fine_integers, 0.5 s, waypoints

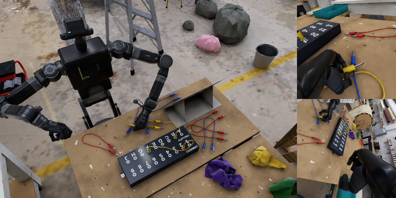R 435 -299 334, 41 -11 -91, 26 97 0, 17, tips 17 25 106, 17 69 107, 6 43 74, -10 40 66, -21 39 60. L 353 135 14, -30 -38 -88, -78 62 0, 2, tips 17 -34 106, 18 -58 107, 6 -44 68, -10 -40 60, -21 -39 55. Base. Camera 1174 -151 1365, -57 29 -77, 48 88 -3
43516,-29935,33410,3548,26848,-774,1664,1677,2468,10640,1698,6921,10748,623,4344,7432,-978,4035,6594,-2094,3901,5958,35328,13493,1414,11630,-24073,3049,164,1720,-3391,10561,1840,-5759,10745,611,-4351,6788,-960,-3987,6030,-2084,-3949,5491,0,0,0

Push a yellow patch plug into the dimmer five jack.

43501,-29961,33434,3552,26857,-763,1683,1675,2464,10640,1660,6937,10751,623,4347,7444,-985,4075,6556,-2155,3909,5903,37998,14029,12020,10822,-27536,1117,0,1947,-5031,9711,2242,-4100,9711,612,-4352,6437,-1004,-4120,5672,-2111,-4092,5167,19,-18,0
